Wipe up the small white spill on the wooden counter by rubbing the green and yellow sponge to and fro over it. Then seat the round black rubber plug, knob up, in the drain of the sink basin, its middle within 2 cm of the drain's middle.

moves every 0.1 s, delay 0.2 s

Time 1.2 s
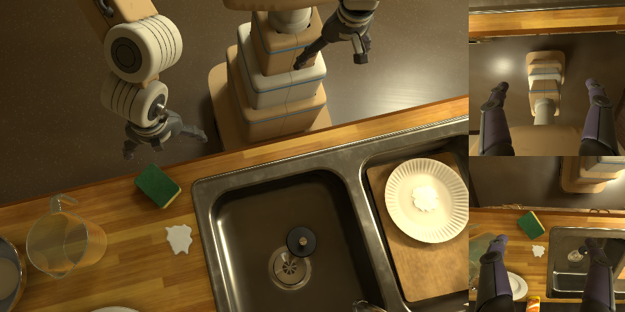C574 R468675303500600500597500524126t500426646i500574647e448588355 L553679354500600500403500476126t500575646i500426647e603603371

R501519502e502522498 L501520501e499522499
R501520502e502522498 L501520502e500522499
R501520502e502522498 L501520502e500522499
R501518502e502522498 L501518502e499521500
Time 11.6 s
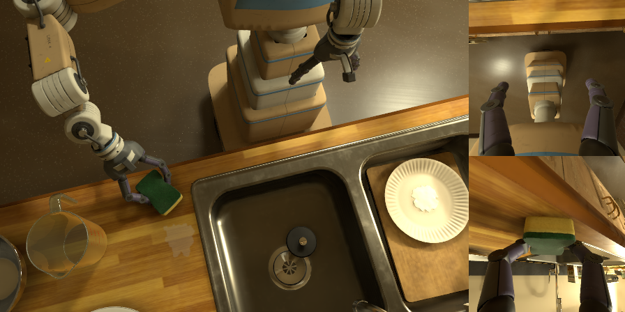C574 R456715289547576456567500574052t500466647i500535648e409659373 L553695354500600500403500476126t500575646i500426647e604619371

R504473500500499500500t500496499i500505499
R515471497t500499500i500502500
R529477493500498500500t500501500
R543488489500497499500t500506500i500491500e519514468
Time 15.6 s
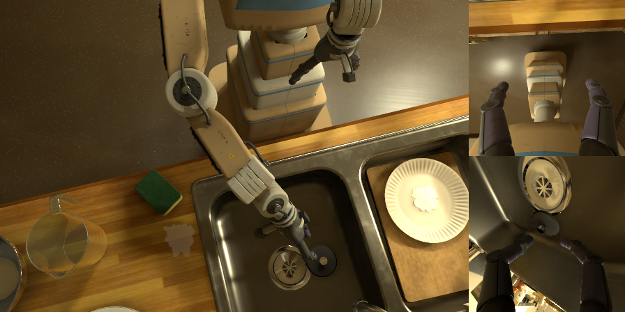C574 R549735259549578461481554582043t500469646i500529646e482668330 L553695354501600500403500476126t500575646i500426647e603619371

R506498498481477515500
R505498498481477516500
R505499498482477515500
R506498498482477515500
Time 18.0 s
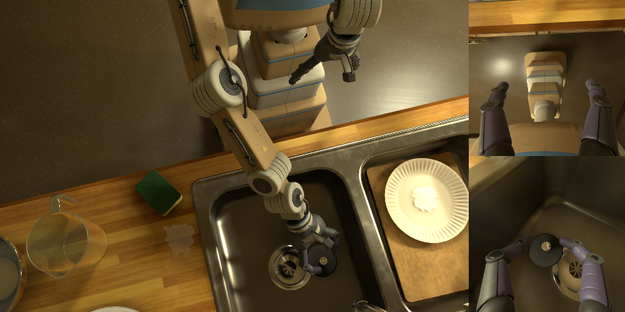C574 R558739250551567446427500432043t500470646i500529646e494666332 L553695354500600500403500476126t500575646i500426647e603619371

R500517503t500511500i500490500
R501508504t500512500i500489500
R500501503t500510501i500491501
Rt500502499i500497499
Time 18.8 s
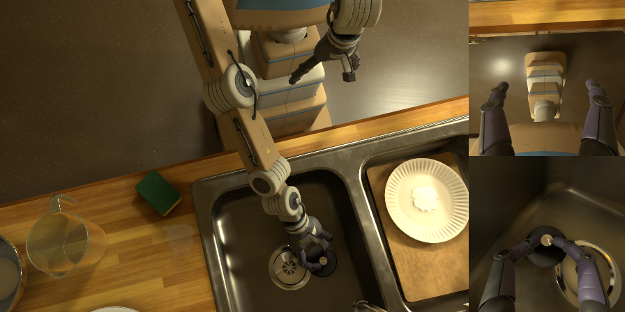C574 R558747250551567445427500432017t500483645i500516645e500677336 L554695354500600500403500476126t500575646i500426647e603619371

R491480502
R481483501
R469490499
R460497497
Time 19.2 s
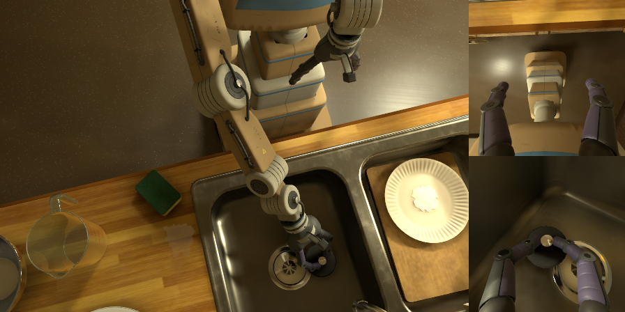C574 R554742250550567445426500432016t500483645i500516646e491668331 L554695354500600500403500476126t500575646i500426647e603619371

R459499496
R468499498
R480499499
R491498501
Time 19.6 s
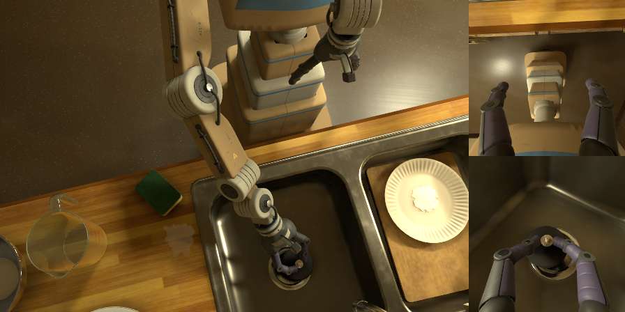C574 R539742248550567445426500432016t500483645i500516646e479665329 L553695354500600500403500476126t500575646i500426647e603619371

hold
hold
hold
R501501501
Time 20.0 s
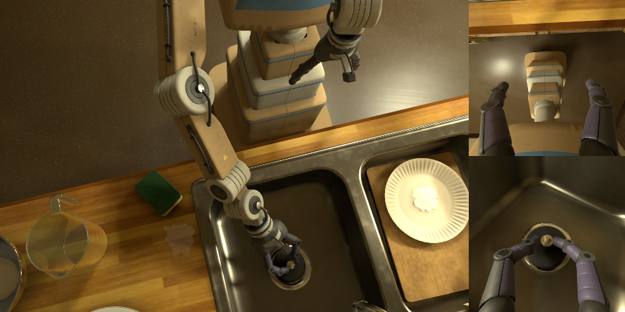C574 R536742247551567445427500432016t500483645i500516646e477665329 L554695354500600500403500476126t500575646i500426647e603619371

R502504500
R502506500
R502505501t500509497i500487495
R501502501500501501500t500503499i500496499
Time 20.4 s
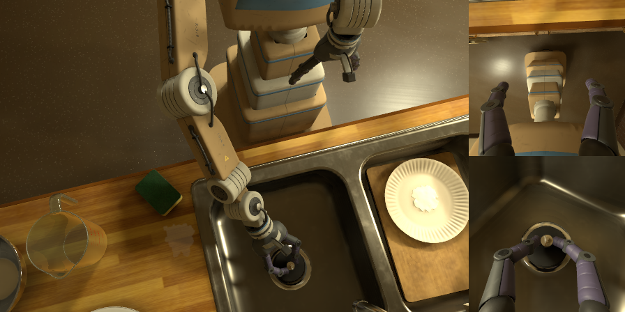C574 R537744247551567446427500432016t500483645i500516646e479668330 L553695354500600500403500476126t500575646i500426647e603619371

R500500502t500499500i500501500
Rt500497500i500503500
R500497502t500495500i500505500
R501488502t500487500i500513500
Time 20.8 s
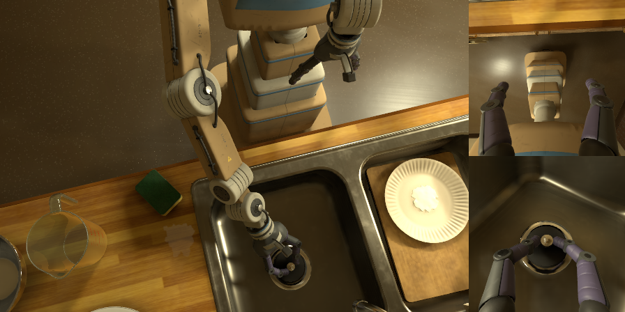C574 R537745247550567445426500433020t500481645i500518646e480669330 L553695354500600500403500476126t500575646i500426647e603619371

R500476504t500490500i500511500
R497464509i500508500
R495457515
R493455521t500499501
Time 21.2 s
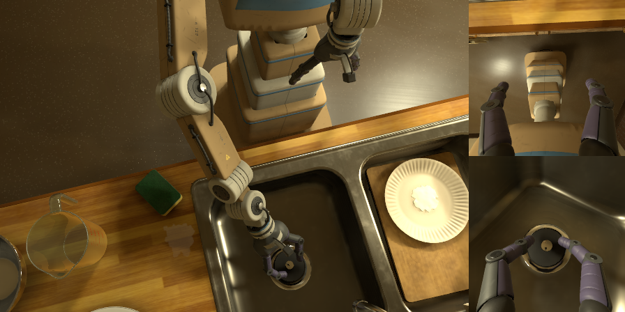C574 R536737248549567445426499433042t500470645i500529646e475660328 L553695354500600500403500476126t500575646i500426647e603619371

R492457524
R493465522
R495475517
R498486510
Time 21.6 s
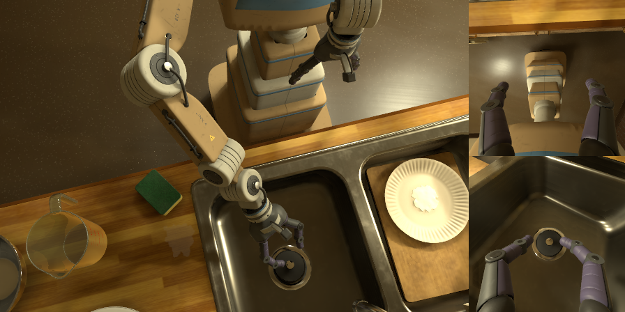C574 R533721256549567444426499433044t500469646i500530646e464644330 L553695354500600500403500476126t500575646i500426647e603619371

hold
hold
hold
hold
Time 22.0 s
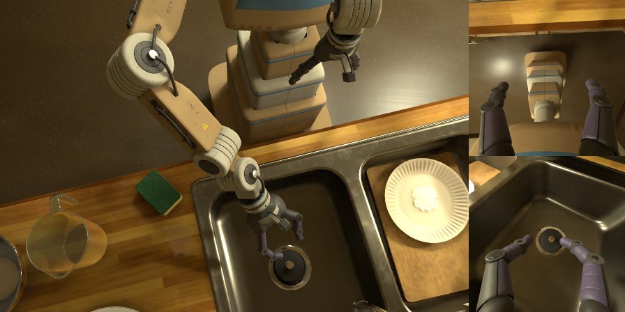C574 R532718258549567445426500433044t500469646i500530646e462642330 L553695354500600500403500476126t500575646i500426647e603619371

hold
hold
hold
hold
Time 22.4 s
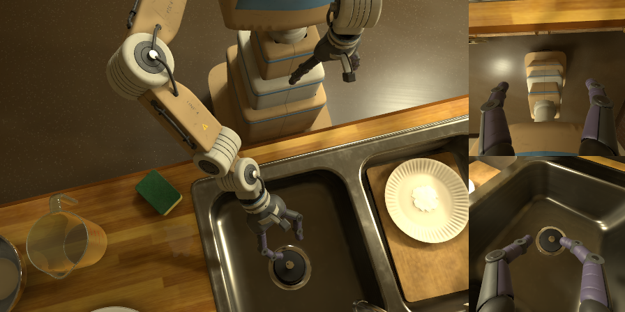C574 R532718258550567445426500433044t500469646i500530646e462642330 L553695354500600500403500476126t500575646i500426647e603619371

hold
hold
hold
hold
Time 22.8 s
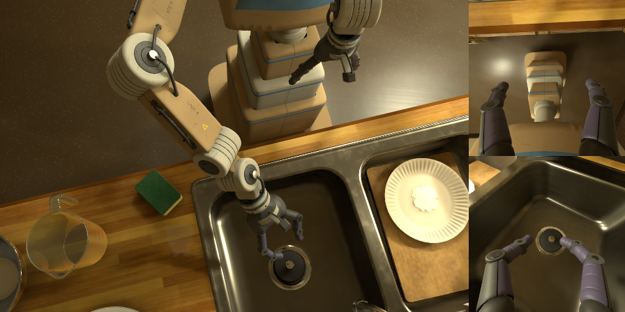C574 R532718258550567445426500433044t500469646i500530646e462642330 L553695354500600500403500476126t500575646i500426647e603619371

hold
hold
hold
hold
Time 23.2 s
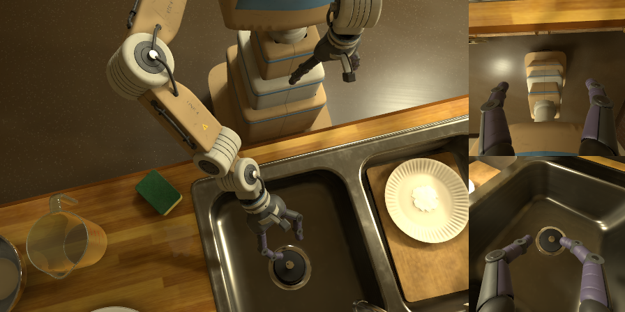C574 R532718258550567445426500433044t500469646i500530646e462642330 L553695354500600500403500476126t500575646i500426647e603619371

hold
hold
hold
hold
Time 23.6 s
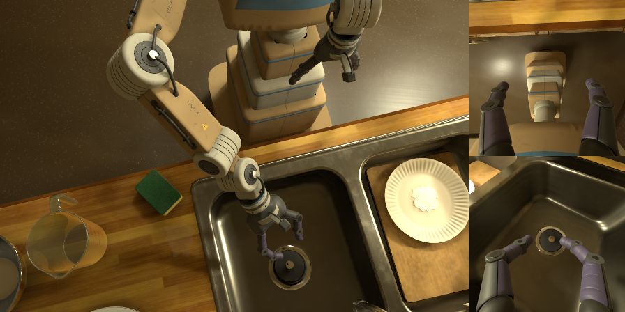C574 R532718258550567445426500433044t500469646i500530646e462642330 L553695354500600500403500476126t500575646i500426647e603619371

done
